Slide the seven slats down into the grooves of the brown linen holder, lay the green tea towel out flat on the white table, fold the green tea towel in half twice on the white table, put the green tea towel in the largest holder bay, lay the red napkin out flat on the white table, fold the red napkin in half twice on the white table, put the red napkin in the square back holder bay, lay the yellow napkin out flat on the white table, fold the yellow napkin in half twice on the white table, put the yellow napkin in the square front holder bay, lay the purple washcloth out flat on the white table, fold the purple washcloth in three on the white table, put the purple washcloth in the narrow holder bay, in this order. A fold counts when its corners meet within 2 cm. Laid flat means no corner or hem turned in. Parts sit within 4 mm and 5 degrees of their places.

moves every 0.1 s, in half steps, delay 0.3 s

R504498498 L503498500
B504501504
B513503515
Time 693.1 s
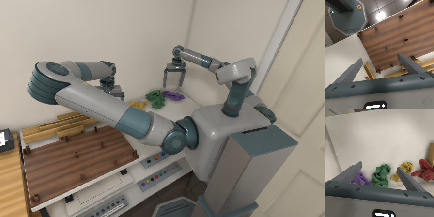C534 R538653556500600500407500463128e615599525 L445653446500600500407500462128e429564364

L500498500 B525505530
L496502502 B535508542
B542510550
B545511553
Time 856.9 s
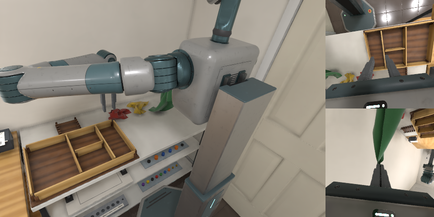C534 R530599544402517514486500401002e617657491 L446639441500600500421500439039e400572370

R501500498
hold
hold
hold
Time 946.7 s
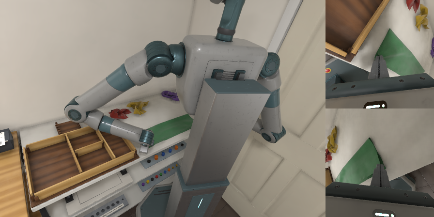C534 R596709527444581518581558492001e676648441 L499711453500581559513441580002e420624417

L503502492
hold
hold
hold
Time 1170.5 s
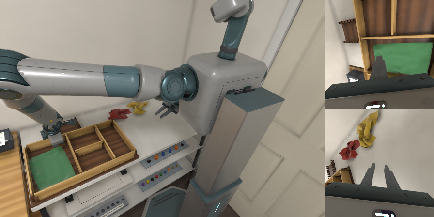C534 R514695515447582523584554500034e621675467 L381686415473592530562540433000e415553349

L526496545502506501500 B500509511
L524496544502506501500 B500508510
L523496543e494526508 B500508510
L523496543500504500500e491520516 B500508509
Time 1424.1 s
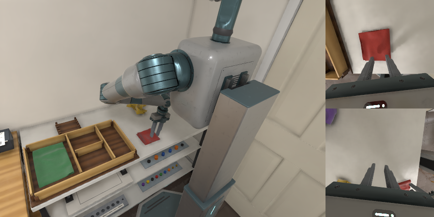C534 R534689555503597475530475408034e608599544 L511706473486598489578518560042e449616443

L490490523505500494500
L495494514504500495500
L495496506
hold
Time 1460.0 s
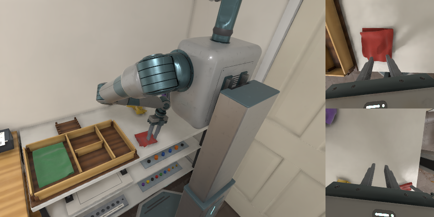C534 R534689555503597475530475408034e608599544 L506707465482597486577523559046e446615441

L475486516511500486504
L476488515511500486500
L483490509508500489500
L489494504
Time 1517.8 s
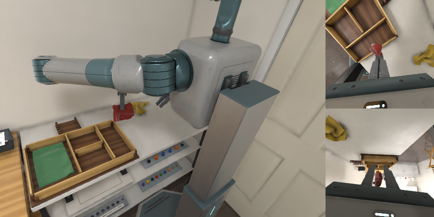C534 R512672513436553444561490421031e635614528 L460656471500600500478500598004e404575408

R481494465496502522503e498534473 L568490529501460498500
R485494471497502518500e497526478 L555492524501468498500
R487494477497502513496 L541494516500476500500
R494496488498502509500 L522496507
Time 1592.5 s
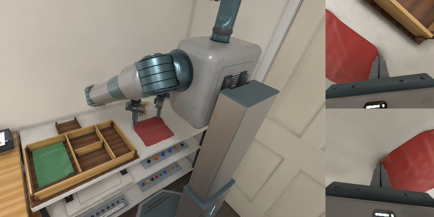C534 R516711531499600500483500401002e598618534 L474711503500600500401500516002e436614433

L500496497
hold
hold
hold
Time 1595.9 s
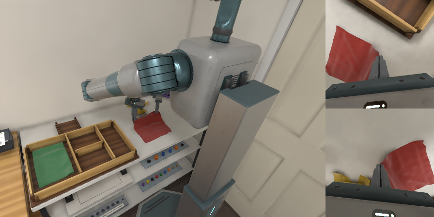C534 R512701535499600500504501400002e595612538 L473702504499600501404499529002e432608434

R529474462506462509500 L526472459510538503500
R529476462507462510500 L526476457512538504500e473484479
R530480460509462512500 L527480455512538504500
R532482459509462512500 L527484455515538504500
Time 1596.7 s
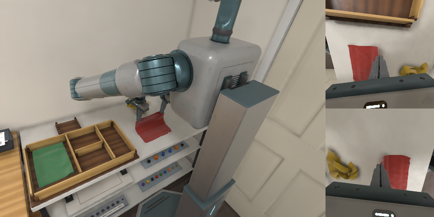C534 R520693524486599504542509410002e610607540 L482693493499599514424490564002e423603426

R533508460513464513500 L528508453516536509500
R533512460516464512500 L528514453514536511500
R533516460516464512500 L527518455516536512500
R530518460517466513500 L526520457517536513500
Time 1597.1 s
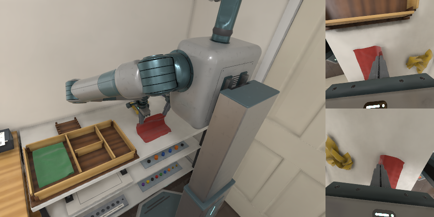C534 R526692516476597506561520424002e619606539 L487692485500597525442480579002e420604421

R529524462519466515500 L524524458519536512500
R528526463519466515500 L523528460519534512500e504522478
R525528467520466513500 L522530461519532515500
R524528468519468512500 L522530464519530515500
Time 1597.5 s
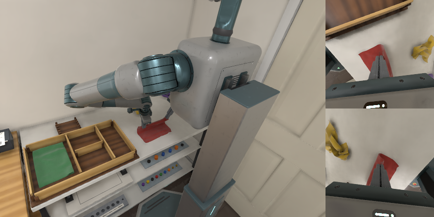C534 R531695510467594508574532440002e627607536 L492695478500594534461468587002e420607417

R521526473517472511500 L519528469516526512500
R517524478514478511500e523506483 L514524475514522511500
R515522481513482510500e519506485 L510522480513520510500
R512520484513484510500e515508487 L509520484511516508500
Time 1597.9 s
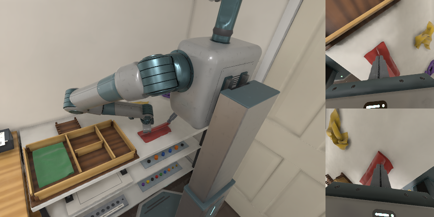C534 R535699504458590511581543459002e634609533 L496700472501590544480457588002e421611413

R511522486512484507500e515512487 L509520484511514508500
R510520487512486507500e514512485 L511520483511514508500
R508520486512486507500 L511520483511514508500
R509520484511488506500 L509520484510514507500
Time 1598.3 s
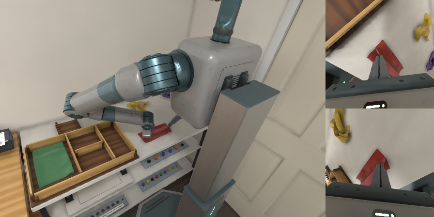C534 R537703501451586512582550471002e638610530 L498704470501586550492450586002e422615410

R508522486511488506500 L508522486507512508500
R508522489509488504500 L506524489507512508500
R507522490509488504500 L506522489507512508500
R506520489509490504500 L506522489507510508500
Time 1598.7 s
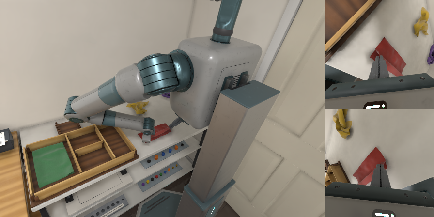C534 R538707499447584514582555481002e640612527 L500707467502583555502445583002e424618407

R504516491508492503500 L504516491506508505500
R502510494505494504500 L502512494505506504500
R501506496
hold
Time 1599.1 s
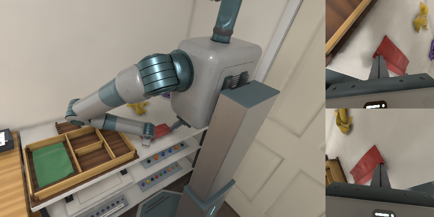C534 R539710498444582514581557489002e641614525 L501711466502582558509442581002e425621406

R501500498
hold
hold
hold
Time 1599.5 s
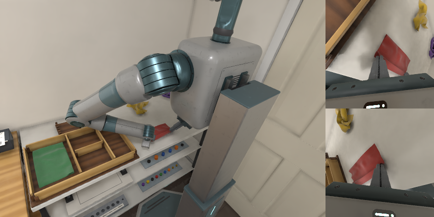C534 R540712497443581514580559492002e642615524 L501713466502581559512441580002e426622405

R496492502498504496500 L497492500497496498500
R494486505494508495500 L494486505494492495500
R489476512489516492500 L489476512489484492500
R487468517486520489500 L485470519486480489500
R483462519483524487500 L486466522484476488500e486468532
R483462519483524487500 L485464523483476487500
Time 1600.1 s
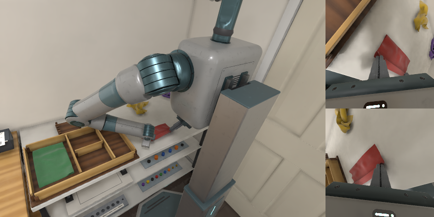C534 R539711498444581514581558490002e641615525 L501712466502581558510442581002e425621405

R481466521481528485500 L482466524481472485500
R482468524481530485500 L481468525480470487500
R481472525481534485500 L478472526480466487500
R481474525482534484500 L477474527480466487500
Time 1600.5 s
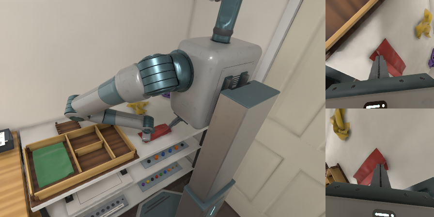C534 R537706501451586513582551474002e637612529 L498707470501586551495449586002e423617409

R478476529481536483500 L477474527480464487500
R478476529481536483500 L477474527480464487500
R477478530482536484500 L475476529478464489500
R477480530485536483500 L475482529478464489500
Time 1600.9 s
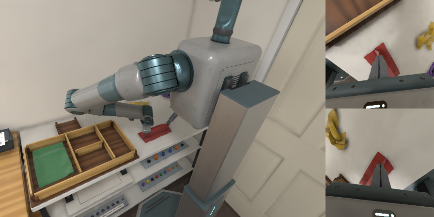C534 R533701505461591511579540454002e631610533 L495702474500591541475460588002e422612414

R476486532486534482500e444492520 L474488531479466491500
R475492533488534483500e441494518 L473494532480466493500
R473496535488534483500 L472496534481466495500
R473500535491534483500 L471500531481466495500
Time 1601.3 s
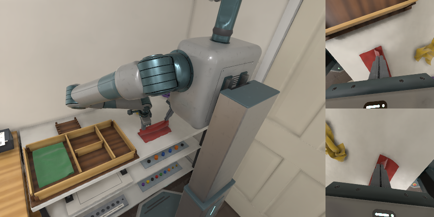C534 R529698511471595508571527435002e624609536 L491698480500595530455474585002e421608418

R475500536491532483500 L471502531482468497500
R475502536492532484500 L470504533482468497500e514490531
R476508535494528485500 L472510534484472498500e516492532
R476514535497526488500 L472514534487474500500
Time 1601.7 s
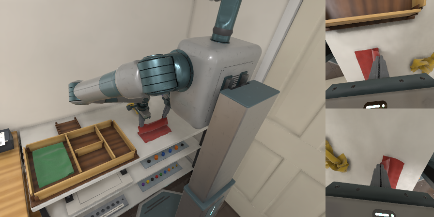C534 R525697516482598505559515420002e614609538 L487698486500598519438485577002e423606423

R476520535497524490500 L471520531490476500500
R479520531497520490500 L474520528492480501500
R486512522499514494500 L481514518494486501500
R496502509500504497500 L492504504497496500500
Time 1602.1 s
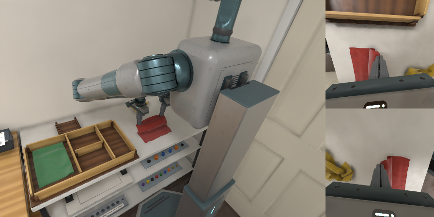C534 R520698522491600502545506411002e606609539 L482699492500600509425494566002e425605428

R507492490503494502500 L504492488502506501500
R520484477504484505500 L515484474506516502500
R525482467506476509500 L521482466510524503500
R528484463509472512500 L525484461515528504500
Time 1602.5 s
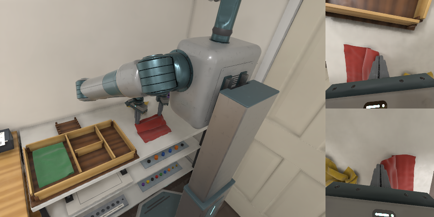C534 R517701527495600501537503407002e601611539 L479702496500600505419497559002e428606430

R529486462509470514500 L526488459516532505500
R530490460511468516500 L526490459516532505500
R529494462511466516500 L524494458518534506500
R529498462512464517500 L525498461518534506500
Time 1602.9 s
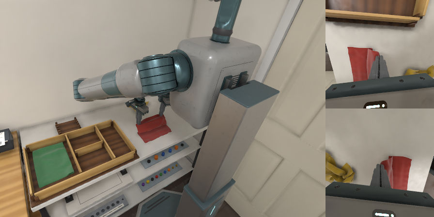C534 R520698523490599503547507412002e607610539 L482699491500599511426492567002e425605427

R529504462513464515500 L525506461520536507500
R531508463515462517500 L524510463521536509500e492510474
R528512463517462518500 L523514460522538511500
R528514463517462518500 L524516463522538511500
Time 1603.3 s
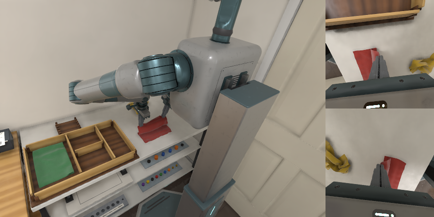C534 R525697516480598506561517423002e616609538 L487698485500598521441483579002e422606422

R527516465518464516500 L524520463520536513500
R525520467519464515500 L522522464520536513500
R523524467519464515500 L523526467520534513500
R521526469521464516500 L523528467522534514500
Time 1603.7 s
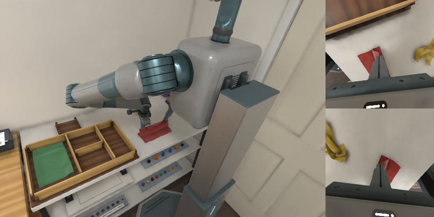C534 R529699511469595509574530439002e624609535 L491700480500595532460470586002e421608417

R521528469521466516500 L521528469521534516500
R523530470523466515500e535512477 L520530470522534517500
R519532472523466515500 L518530473522534517500
R518532473523468515500 L517534475522532517500
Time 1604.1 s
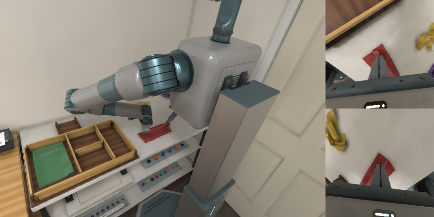C534 R533703506459591511581542458002e631611532 L495704475501590543480458588002e422613413

R513528480520474513500 L513528480519526515500e511522483
R512522484517480511500 L511522486514520511500
R506514489 L506512492510512507500
R504506495505494504500
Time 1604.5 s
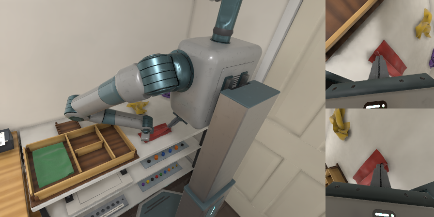C534 R536708501449585514583553481002e637613528 L498709470501584554502446584002e424618408

L502502497
hold
hold
hold
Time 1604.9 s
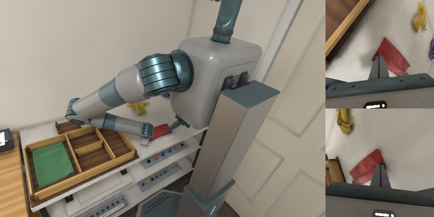C534 R537711500444581515581558492002e640615525 L499713469502581559512441580002e425620406

R498494499498502499500 L498492499498498499500
R497488500496506499500 L496486502496494495500
R494478505491512496500 L491474506493488492500
R492470511488518493500 L487466510488482489500
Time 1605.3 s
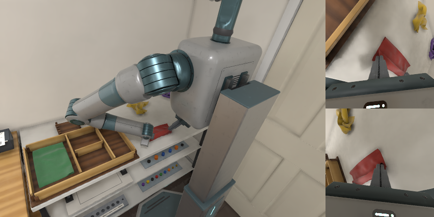C534 R537711500443581515581558492002e640615525 L499713469502581559512441580002e425621406

R486466515483522489500 L483460515485478486500
R484464518480526487500 L481460521482474484500
R482462524478528486500 L481462525479472484500
R481462525478530486500 L479462527479470484500
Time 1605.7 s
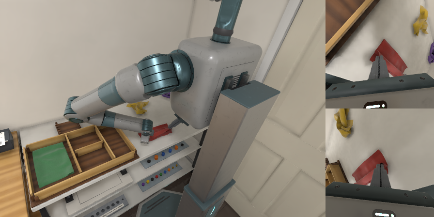C534 R536708501447583514582555483002e639614526 L498709470502583556503444583002e424618407

R481464528479532484500 L478464529478468486500
R479468527479534484500 L477468527480466487500
R478470529482534484500 L475470529480466487500e493464535
R478472529482536484500 L474472531480464487500
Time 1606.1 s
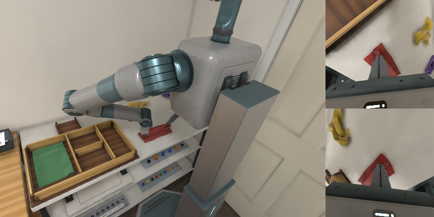C534 R533702505455589512581545463002e634610531 L494702475502589546484455588002e421613411

R479474531484536485500 L473474532480464487500
R477478533484536485500 L472478534480464490500
R476480537487536485500e449488521 L470480535482464491500
R476484537487536485500 L469484537482464491500
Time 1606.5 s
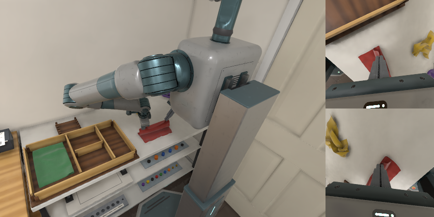C534 R530698510464593510576535445002e628608535 L491698479501593537466465587002e420607416

R474488538487538485500 L469488537483464492500
R474494538487538485500 L468494536482462494500
R472500539489538484500 L466500537484462495500
R474504541491538486500 L466506537482462497500
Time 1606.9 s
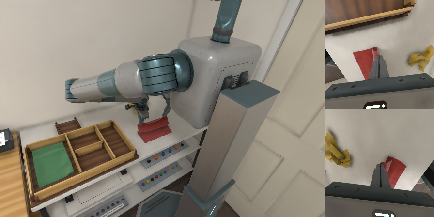C534 R525695517475597507563521426002e620607538 L486695486501597526444479580002e420603420

R474510541492538484500 L466510537482462497500
R475514539494538485500 L466514537482462497500
R476520537494538485500 L468518536484462498500
R475522536495538486500 L469522534486462499500
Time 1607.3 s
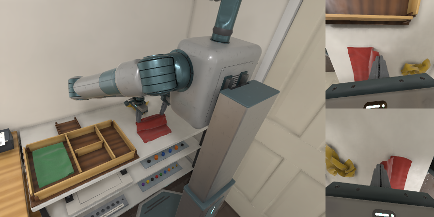C534 R520695523484599504547511412002e612607540 L481695493500599516427489568002e422602425

R476526535497536488500 L473528532487464500500e532510534
R479528534497536488500 L474530531489464502500
R480530530497534490500 L475532529492466501500
R483530525498532493500 L478530526492470501500
